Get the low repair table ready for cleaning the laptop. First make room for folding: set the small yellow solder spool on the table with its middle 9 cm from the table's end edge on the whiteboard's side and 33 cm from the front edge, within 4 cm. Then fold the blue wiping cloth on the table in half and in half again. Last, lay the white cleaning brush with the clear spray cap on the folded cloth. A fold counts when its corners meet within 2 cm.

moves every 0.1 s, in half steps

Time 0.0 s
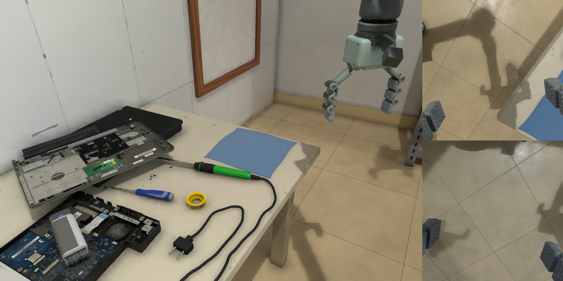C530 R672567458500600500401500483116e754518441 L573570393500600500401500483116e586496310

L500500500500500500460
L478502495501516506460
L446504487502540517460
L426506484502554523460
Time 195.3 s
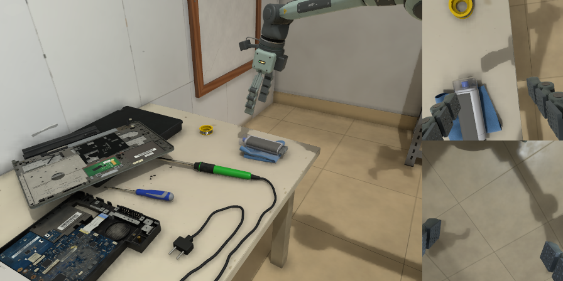C530 R672567458500600500401500483116e754518441 L528586451482598511550500587085e585509375

L511510470514502524500
L519512464519502531500e483452404
L523514462519502531500e491458418
L524516460519502531500e499464435
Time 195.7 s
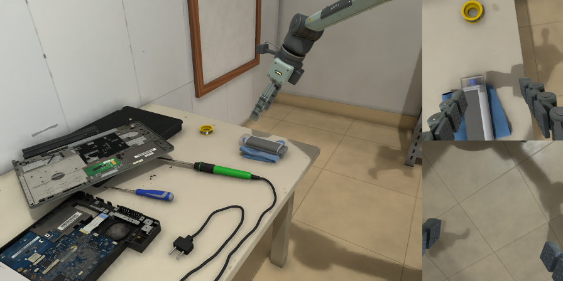C530 R672567458500600500401500483116e754518441 L531588445464591521551500586068e582500357

L523518459519502531500
L523516459519502531500
L523514459519502531500e491504451
L520516460519502531500
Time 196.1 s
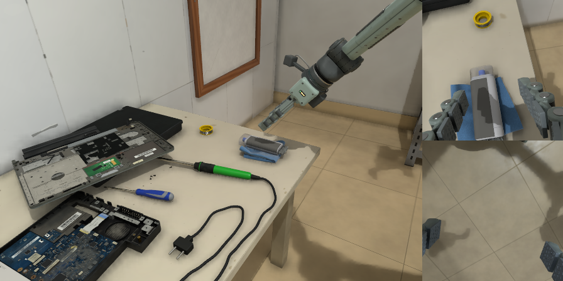C530 R672567458500600500401500483116e754518441 L537592435442573536553500585066e581496345

L520514462519502531500
L516514467519502531500
L511516473516500528500
L501524483512500520500
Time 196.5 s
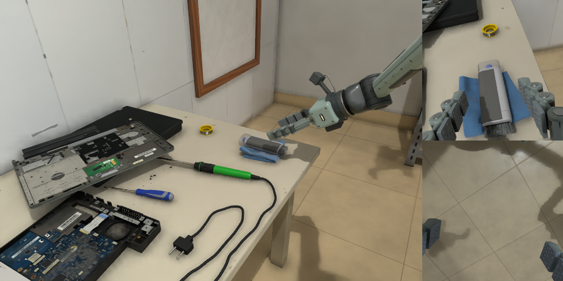C530 R672567458500600500401500483116e755518441 L541595428429554546554500584066e577508334

L492530494507500513500
L486534501504500508500
L481536508
L481532511
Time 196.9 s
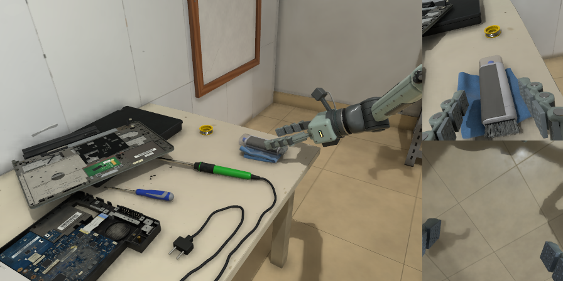C530 R672567458500600500401500483116e755518441 L539602428426547548555500584066e574522331

L481526511
L487516507
hold
hold
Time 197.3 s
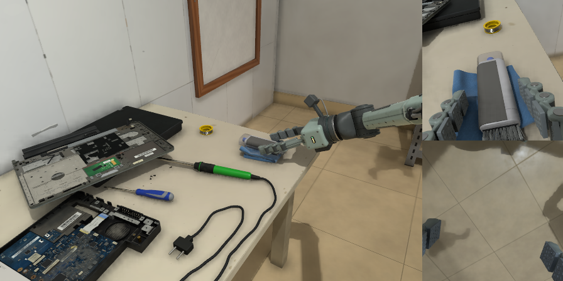C530 R672567458500600500401500483116e755518441 L536606429426547548554500584066e574533328

L500500500500500500468
hold
hold
hold
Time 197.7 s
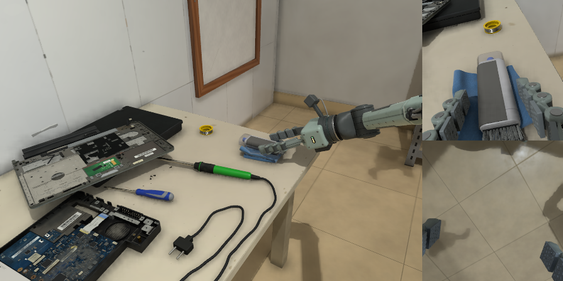C530 R672567458500600500401500483116e754518441 L536606429426547548554500584057e574533328

hold
hold
hold
hold
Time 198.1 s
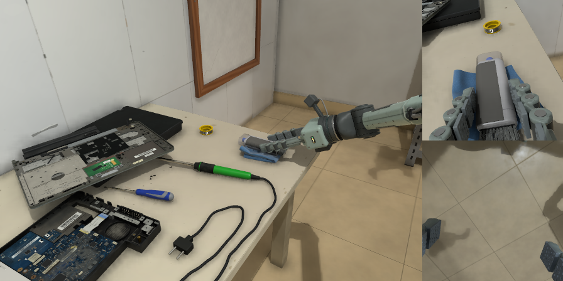C530 R672567458500600500401500483116e754518441 L536606429426547548554500584042e574533328

hold
hold
L500486500
L500474500
L502468501500496500500e501464511
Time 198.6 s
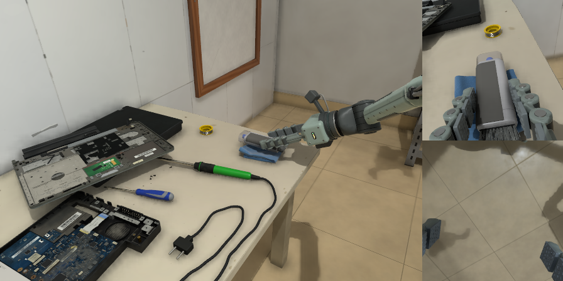C530 R672567458500600500401500483116e754518441 L536603429426547548554500584042e574526330

L502474501500490500500
L503482500500484500500e501586470
L498488496502478501500e512662456
L498496496502472501500e524674483
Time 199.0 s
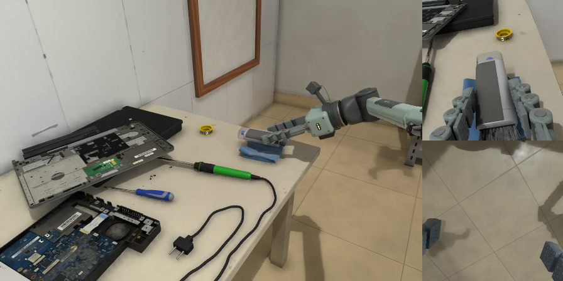C530 R672567458500600500401500483116e754518441 L536599429420548537542500591042e574543325

L503500497500468503500
L506500502500466503500
L506500499500466500500
L506500499500466500500
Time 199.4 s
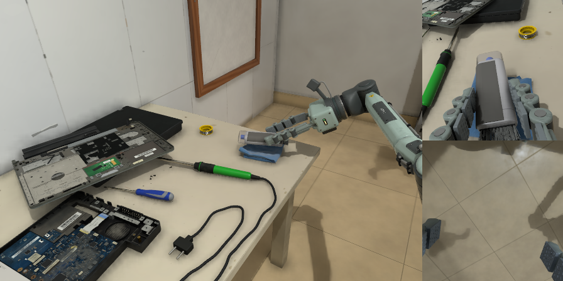C530 R672567458500600500401500483116e754518441 L537599429413547515517500598042e580567333

L506500499502466501500
L506500499502466501500
L504498498500468500500
L503498500500480500500
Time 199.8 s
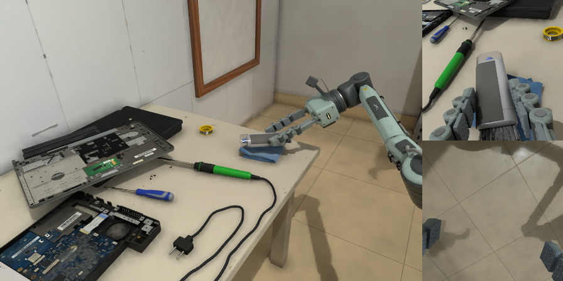C530 R672567458500600500401500483116e754518441 L538599428412547494493500600042e586577347

hold
hold
hold
L500512503500496500500
L502524507499492502500
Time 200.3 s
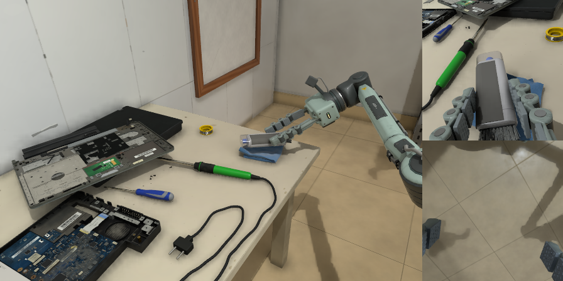C530 R672567458500600500401500483116e754518441 L538600429412547492491500600042e587578349

L503526505499494502500
L500520503500496500500
L500516500
L500514500500500500517
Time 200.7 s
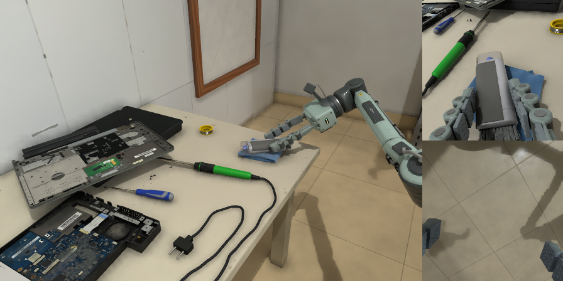C530 R672567458500600500401500483116e754518441 L538605429412547488487501599042e589581352

hold
hold
hold
hold
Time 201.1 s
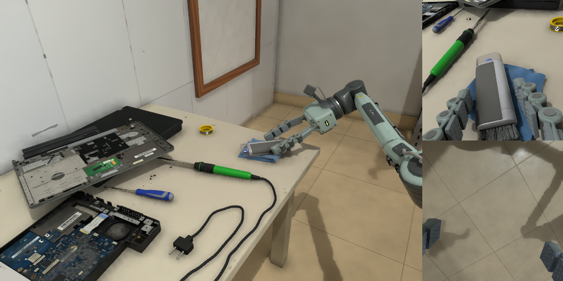C530 R672567458500600500401500483116e754518441 L538606429412547489487500599059e589581351

hold
hold
hold
L506482502
L512462502
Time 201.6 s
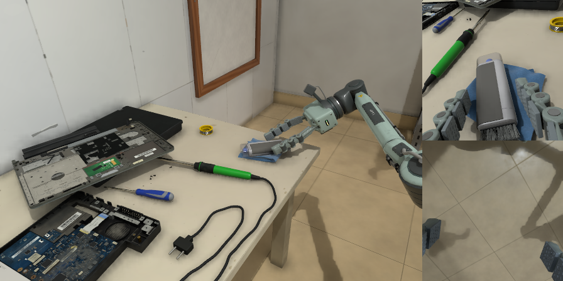C530 R672567458500600500401500483116e754518441 L539604430412547489487500599059e589581352

L512454502501502496500
L506460502499506492500
L500464503500512484500
L495470503500518477500
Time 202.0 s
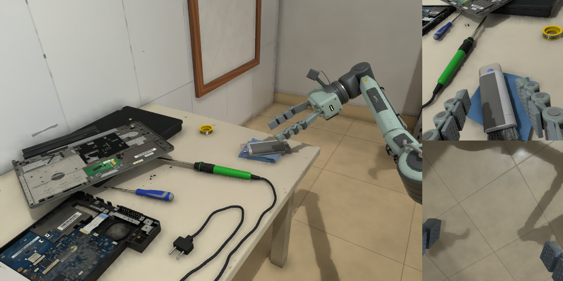C530 R672567458500600500401500483116e754518441 L541595430415553493493501600059e586577350

L489472504500522472500
L487476507498524468500
L484482510498526465500
L479490514496528463460
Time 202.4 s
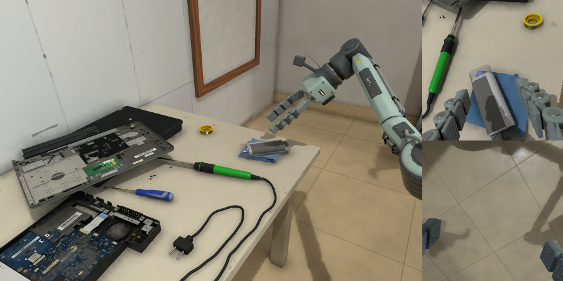C530 R672567458500600500401500483116e754518441 L538590432430571507511502599059e582570346

L472502519492528462500
L464514525490528461500
L458524533487528459500
L455530536487528459500
